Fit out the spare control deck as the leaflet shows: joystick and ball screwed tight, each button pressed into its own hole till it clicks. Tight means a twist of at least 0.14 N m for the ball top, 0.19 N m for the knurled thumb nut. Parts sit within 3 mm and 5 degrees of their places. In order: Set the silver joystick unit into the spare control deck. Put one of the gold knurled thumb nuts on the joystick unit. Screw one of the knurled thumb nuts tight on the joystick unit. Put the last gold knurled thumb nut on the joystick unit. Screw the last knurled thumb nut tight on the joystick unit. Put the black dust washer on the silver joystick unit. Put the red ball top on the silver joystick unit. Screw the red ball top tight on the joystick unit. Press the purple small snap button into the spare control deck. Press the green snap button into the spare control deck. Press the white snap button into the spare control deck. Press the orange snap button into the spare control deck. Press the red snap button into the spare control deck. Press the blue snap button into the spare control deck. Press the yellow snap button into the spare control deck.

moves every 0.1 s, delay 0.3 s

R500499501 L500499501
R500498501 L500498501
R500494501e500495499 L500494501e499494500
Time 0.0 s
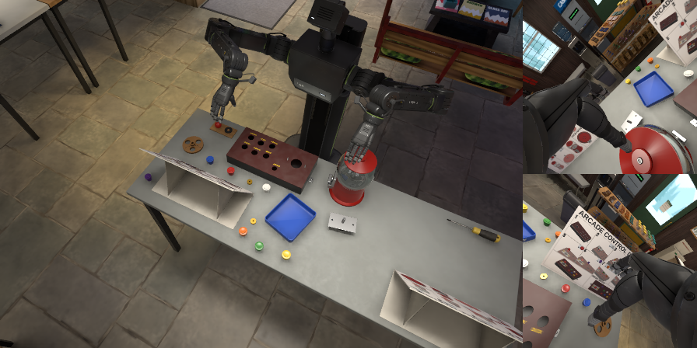C558 R463742473500600500445500417081t513490603i518589604m503589605r489590602l476588586e450714563 L577734423500600500555500583081t513510603i518411604m503410605r489410602l476412586e656718468

R500489501e500489499 L500488502e499489500
R501482502e500482499 L500481502e500481500
R501476502e500477499 L500475502e499476499
R500469502e500472499 L500469502e499471500
R500465501e501470498 L500465501e498468500
R500466501e501470498 L500466501e498468500
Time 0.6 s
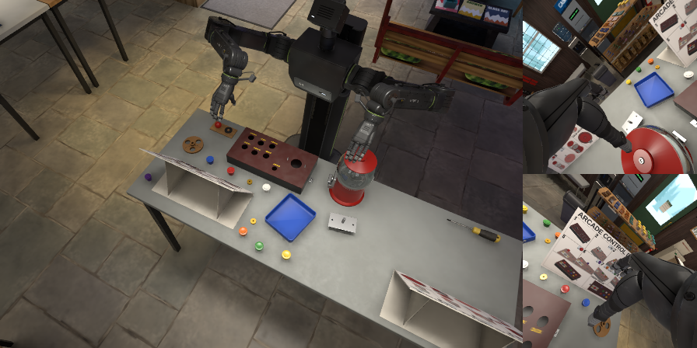C558 R463739473500600500445500417081t513490603i518589604m503589605r489590602l476588586e450712563 L577731423500600500555500583081t513510603i518411604m503410605r489410602l476412586e656716468

R500468501e501471499 L501468501e499470500
R500471502e500472499 L501471502e499472499
R500471502e500472499 L501471502e499471499
R500470502e500471499 L500470502e499470499
R500469501e500470499 L500469501e499469499
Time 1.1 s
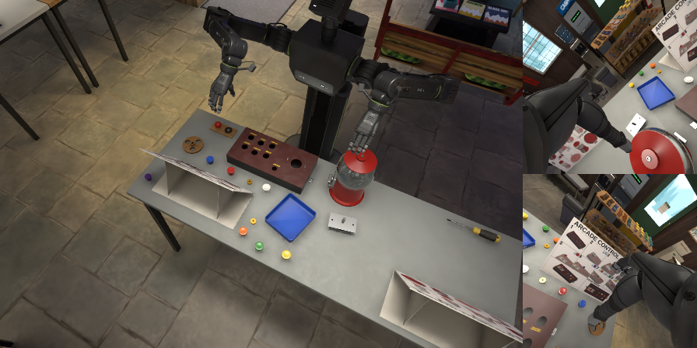C558 R463727473500600500445500417081t513490603i518589604m503589605r489590602l476588586e450701563 L577719423500600500555500583081t513510603i518411604m503410605r489410602l476412586e655704468

R500469501e500469499 L500468501e499468499
R501468501e500469499 L500468501e499468500
R501470501e500470499 L500470501e499469500
R501470502e500471499 L500470502e499470500
R500471502e500472499 L500471502e500471500
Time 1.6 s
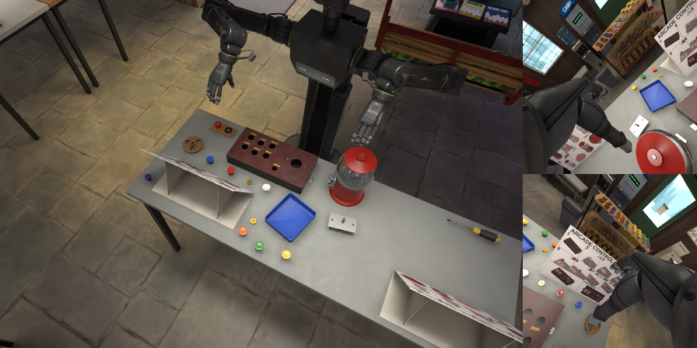C558 R463715473500600500445500417081t513490603i518589604m503589605r489590602l476588586e450689563 L577708423500600500555500583081t513510603i518411604m503410605r489410602l476412586e655693468

R500471502e500472499 L500471502e499471499
R500471502e500472499 L500471502e499471499
R500470501e500471499 L500470501e499471499
R500470501e500471499 L501470501e499470500
R500471501e500471499 L501471501e499471500
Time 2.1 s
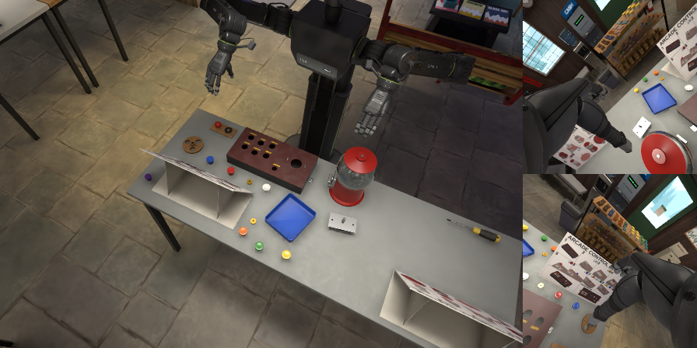C558 R463704473500600500445500417081t513490603i518589604m503589605r489590602l476588586e450678563 L577697423500600500555500583081t513510603i518411604m503410605r489410602l476412586e655682468

R500472502e500472499 L501472502e500471500
R500472502e500472499 L500471502e499471499
R500474502e499473499 L500473502e500472499
R500478501e499474500 L500477502e500474499
R500484501e499481499 L500484502e501481499
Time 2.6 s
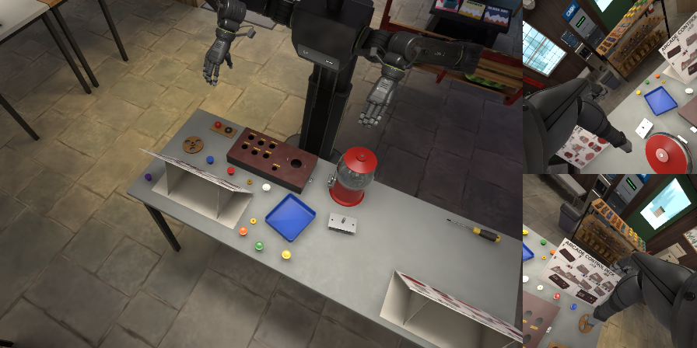C558 R463693473500600500445500417081t513490603i518589604m503589605r489590602l476588586e450667563 L577686423500600500555500583081t513510603i518411604m503410605r489410602l476412586e655671468

hold
L500495501
hold
hold
hold
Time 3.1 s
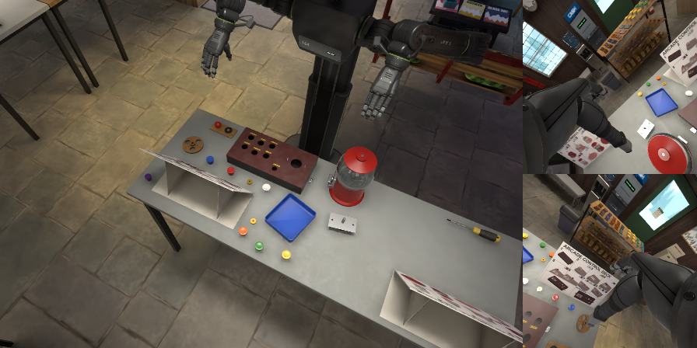C558 R463686473500600500445500417081t513490603i518589604m503589605r489590602l476588586e450658563 L577678424500600500555500583081t513510603i518411604m503410605r489410602l476412586e656662468

R501498502
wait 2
B501500505
B502500513
B502500523
B503500531
